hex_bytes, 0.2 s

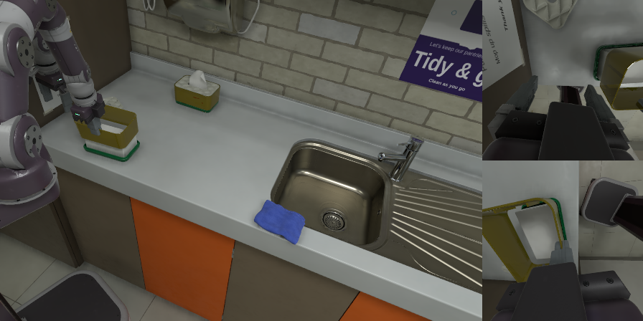R -402 708 882, 3 99 12, -28 12 -95, 2. L -565 693 998, 0 100 0, 86 0 -52, 94. Base. Camera 833, 7 67 74, 99 -11 0

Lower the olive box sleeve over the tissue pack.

7F783D8ED8247F87FFFEA8007FC801800800800000800800800
